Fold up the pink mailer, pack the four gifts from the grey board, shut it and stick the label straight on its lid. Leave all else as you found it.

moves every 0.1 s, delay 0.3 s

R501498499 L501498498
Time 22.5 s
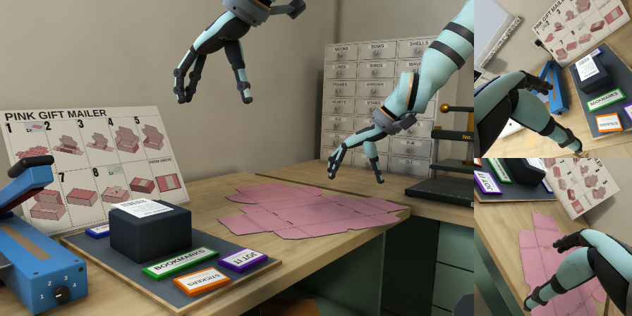C510 R564545456500600500410500543080t513490603i518589604m503589605e631446431 L494503395500600500590500457080t513510603i518411604m503411605e501457311

hold
Re505505504
Re509508505 L500499499
Re510509505
Re511511506
R493498495 L499502494500505500500
R484498491500501499500 L497508488500512500500
R479497490500502498500 L494512485501515500500
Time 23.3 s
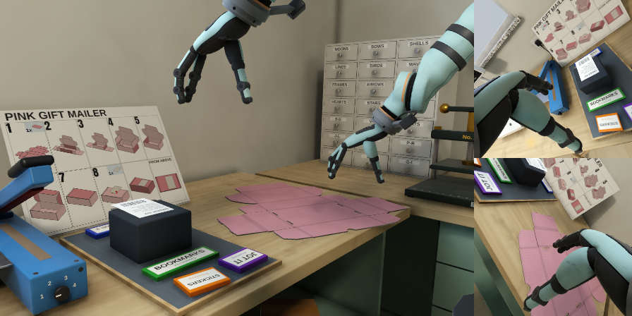C510 R564545456500600500410500543080t513490603i518589604m503589605e636449433 L494503395500600500590500457080t513510603i518411604m503411605e501457311

R477496490499502499500e493514515 L493513484501516500500
R478495489499502499500 L494512485500516500500
R479495489 L495512487500516500500
R480496490499501499500 L495512487500516500500
R480497490499502499500 L495512486500516500500
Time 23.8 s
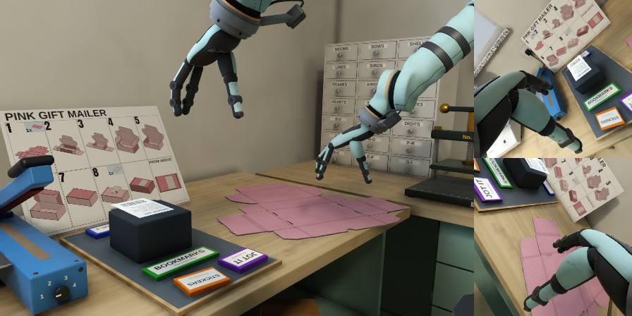C510 R554545452503600499411503545080t513490603i518589604m503589605e633455439 L491509389499600500577501436080t513510603i518411604m503411605e491465300

R480497491500502499500e505578534 L494512486500515499500
R481496493500502499500e500591531 L494513486499515499500
R480497492499502499500 L494513486500516500500
R479497490 L494512484500516500500
R478496489500501499500 L493511483500516499500
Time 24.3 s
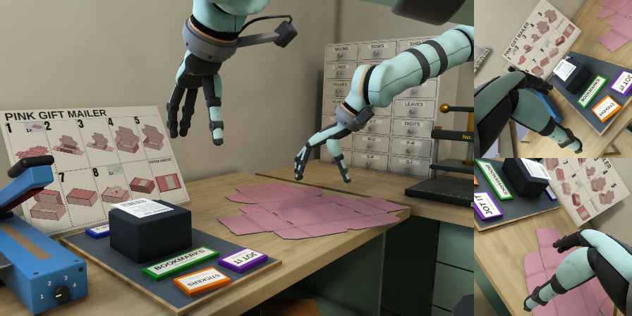C510 R543543447505600497413506548080t513490603i518589604m503589605e632486454 L488516382500600500554500416080t513510603i518411604m503411605e485476288

R478496489500502499500 L494511484500516499500
R478496490500501499500 L496512485500516500500
R479496491500501499500 L497513485500516500500
R480496491499502499500 L496513485500516500500
R479496490499502499500 L495513485500516500500
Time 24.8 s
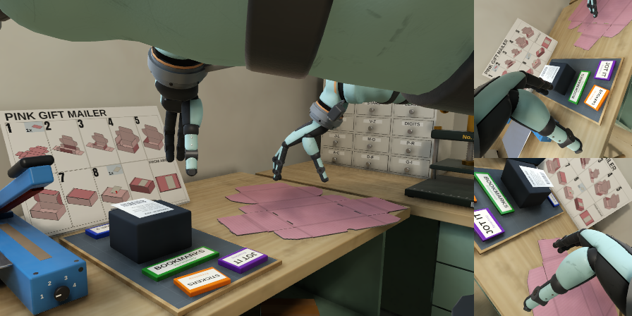C510 R530542442507600495414509551080t513490603i518589604m503589605e616503458 L484524374500600500526500403080t513510603i518411604m503411605e482486277

R478497490500501499500 L495513484500516500500
R478497491500501499500 L494514484500516500500
R478497491499502499500 L495514486500516500500
R479497491499502499500 L496514487500516499500
R479497490 L495513487499516500500
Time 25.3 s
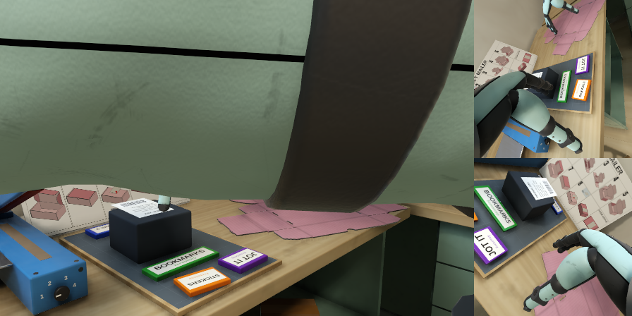C510 R518541438510599493416512553080t513490603i518589604m503589605e600508458 L482532366500600501494501400080t513510603i518411604m503411605e482496270

R478496489500502499500 L495512487500516500500
R478496489 L495512486500516500500
R479495490499501500500 L494512485500515500500
R479495491499502499500 L494511485500515500500
R478496491 L495511485499516500500
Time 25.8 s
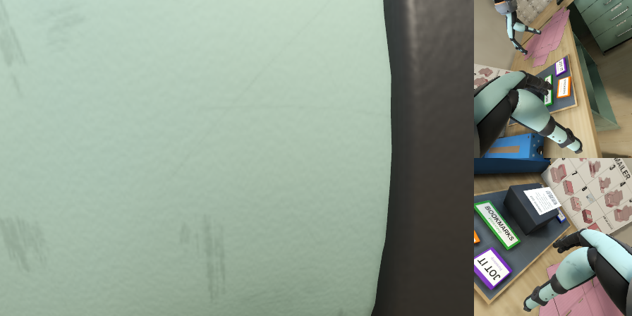C510 R505540433513599491418516556080t513490603i518589604m503589605e584509454 L478540359501600501464501407080t513510603i518411604m503411605e482504267

R485497493500501500500 L497508489499511500500
L499502496500504500500
R501498499 L501498499
hold
hold
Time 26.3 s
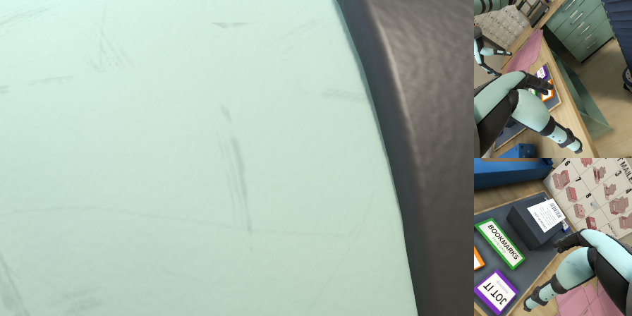C510 R495539428515598490420518557080t513490603i518589604m503589605e574509450 L475546352501600500442501419080t513510603i518411604m503411605e483508266

hold
hold
R501497499 L501498499
L501497499500500501500
hold
hold
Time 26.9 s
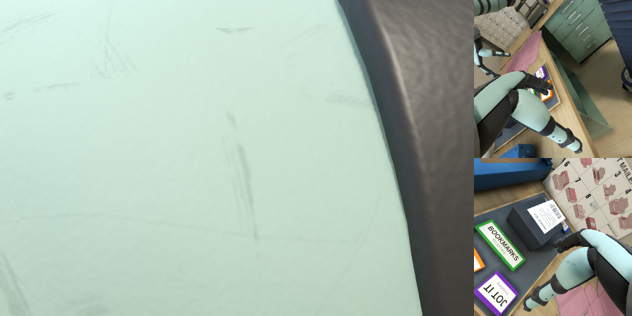C510 R495539428514598490420517557080t513490603i518589604m503589605e574509450 L475546352501600500442501419080t513510603i518411604m503411605e483507266

L501499499
B502497496
B508489486
B514478473
B519469461
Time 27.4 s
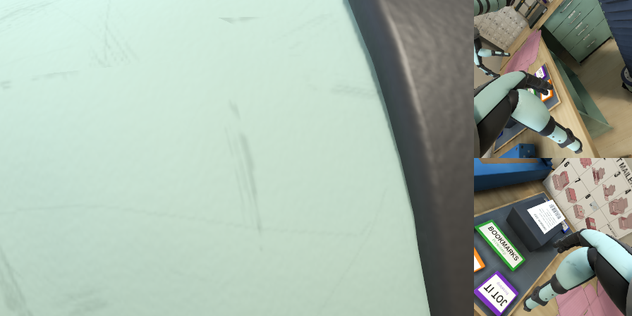C510 R495538429514598490420517558080t513490603i518589604m503589605e575509451 L475546353500600500441500419080t513510603i518411604m503411605e482507267

B525461451
B529454443
B531449437
B532446434
B532447434
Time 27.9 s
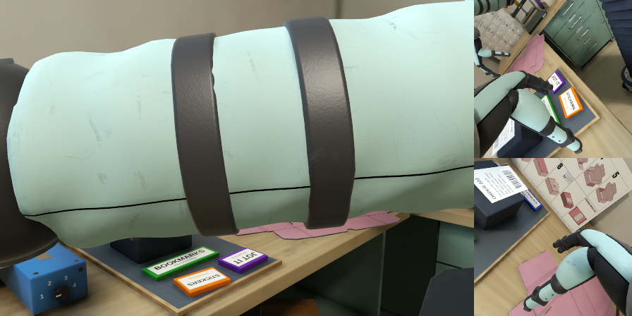C510 R512539467513598488431518570080t513490603i518589604m503589605e594509475 L480546395500600500429500429080t513510603i518411604m503411605e474507309

B531449436
B529452441
B525458448
R501497497 B521466458
B516476469
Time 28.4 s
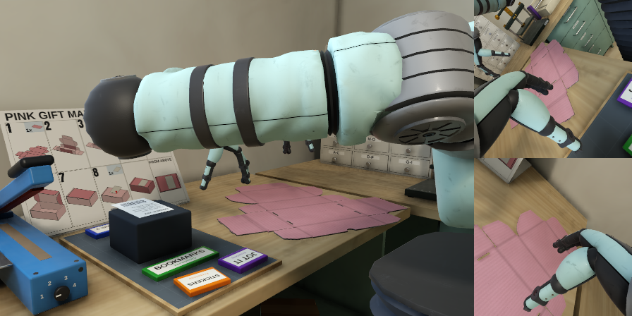C510 R550539518509598485450518585080t513490603i518589604m503589605e631508506 L501546456500600500414500449080t513510603i518411604m503411605e473507374

B510486482
hold
hold
hold
hold
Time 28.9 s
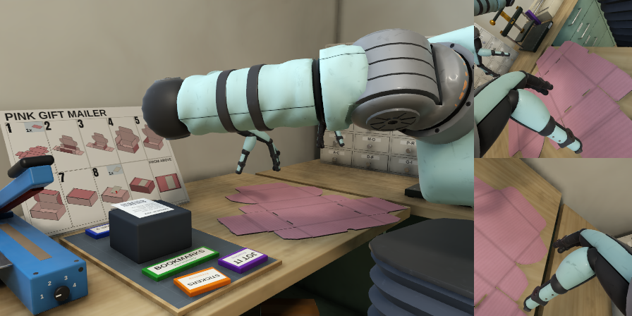C510 R569539536507598484459518589080t513490603i518589604m503589605e648508515 L514546479500600500409500458080t513510603i518411604m503411605e478507400

hold
hold
hold
hold
hold
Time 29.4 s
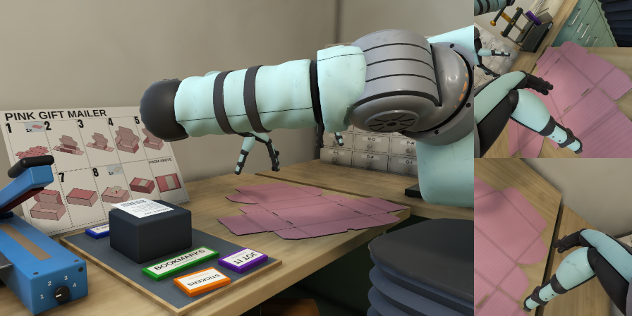C510 R568539536507598484459518589080t513490603i518589604m503589605e648509515 L514546479500600500409500458080t513510603i518411604m503411605e478507400

hold
Lt501500500i500499500
Lt520487502i501492497m500496500
Lt544462495i502484491m500486497
Lt550437479i504471480m500470488
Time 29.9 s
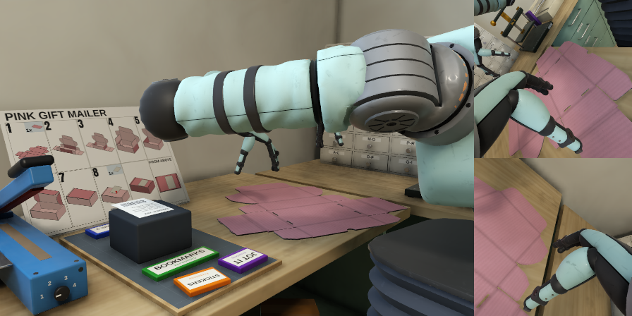C510 R568539535507598484458517589080t513490603i518589604m503589605e648509515 L514546479500600500409500458080t513510603i518411604m503411605e478507400

Lt527423463i504473479m500471486
Lt497434463i503483485m500479487
Lm500490492
Lt484481489m500494494
Lt491493497i500499498m500496496
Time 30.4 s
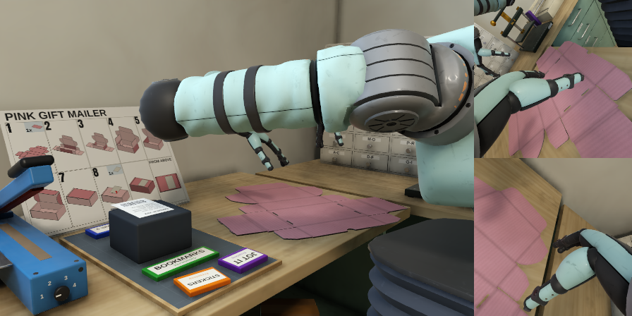C510 R568539535507598484458517589080t513490603i518589604m503589605e648509515 L514546479500600500409500458040t565433574i522381584m503379593e478507400

Lt493496499i500499498m500497497
Ri499500500m500492500 Lt496498500
Ri497500500m500471494 Lm500498499
Ri496500500m501453476 Lt499499499
Ri496500500m502457464
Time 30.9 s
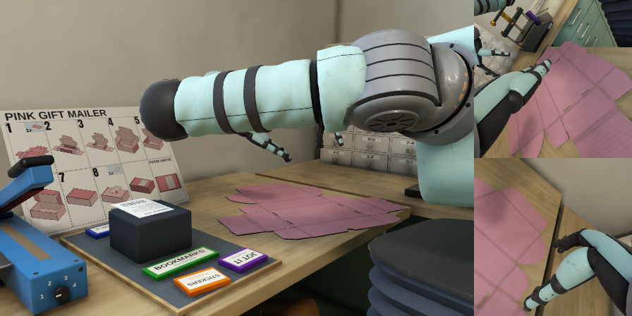C510 R568539535507598484458517589080t513490603i518589604m503588605e648509515 L514546479500600500409500458025t547413563i522380581m503372586e478507400

Rm502475466
hold
Lt501500500
Rm500499495
R500501502t500503501i500496501 L501501499501500500500
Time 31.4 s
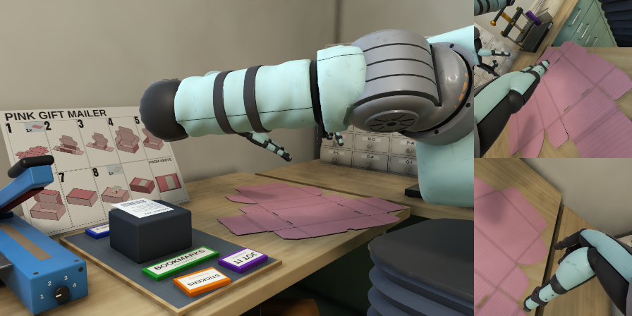C510 R568539535507598484458517589060t513489603i513588604m505537567e648509515 L514546479500600500409500458025t546413563i522380581m503371586e478507400

R497509510500502500500t500508501i500491498 L503511500503500501500t498499500
R493516517500504500500t500511497i500488493 L505519502505500502500t497499500
R491520520500504500500t500512493i500490490 L505522502505500503500
R491521520501504500500t500511487i500491487 L506523501505500503500
R491520519501504501500t500510488i500491492 L506523501506501503500t502501500
